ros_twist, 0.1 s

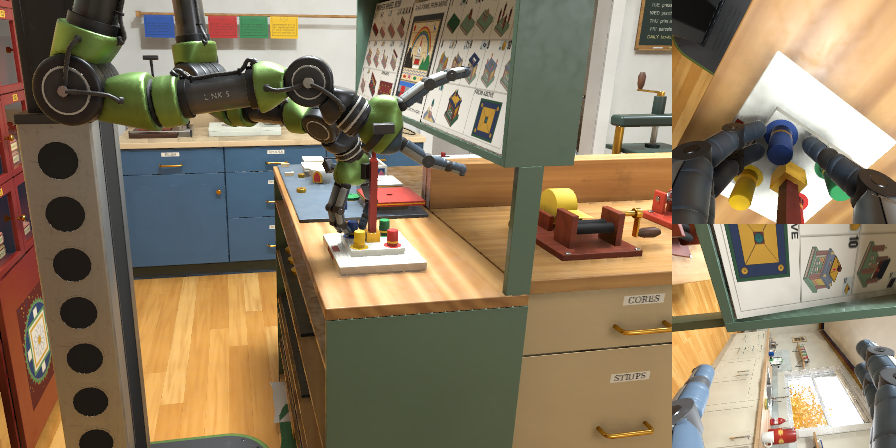R 507 -296 1162, 98 -17 5, -5 1 100, 126, tips 0 -75 146, 12 74 147, -12 74 147. L 406 -18 916, -1 -3 -100, 87 50 -2, 34, tips 0 26 146, 12 -25 147, -12 -25 147. Base. Camera 158 -1148 1277, 18 94 -30, 98 -18 1

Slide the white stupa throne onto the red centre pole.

right_twist: {linear: {x: 0.000, y: 0.000, z: 0.000}, angular: {x: 0.00, y: 0.00, z: 0.00}}
right_gripper: {position: 0.126}
right_thumb: {thumb_x: 0.000, thumb_y: 0.000, thumb_z: 0.000}
right_index: {index_x: 0.000, index_y: 0.000, index_z: 0.000}
right_middle: {middle_x: 0.000, middle_y: 0.000, middle_z: 0.000}
left_twist: {linear: {x: -0.028, y: 0.043, z: 0.017}, angular: {x: 0.00, y: 0.00, z: 0.00}}
left_gripper: {position: 0.033}
left_thumb: {thumb_x: 0.000, thumb_y: 0.000, thumb_z: 0.000}
left_index: {index_x: 0.000, index_y: 0.000, index_z: 0.000}
left_middle: {middle_x: 0.000, middle_y: 0.000, middle_z: 0.000}
cmd_vel: {linear: {x: 0.000, y: 0.000}, angular: {z: 0.00}}
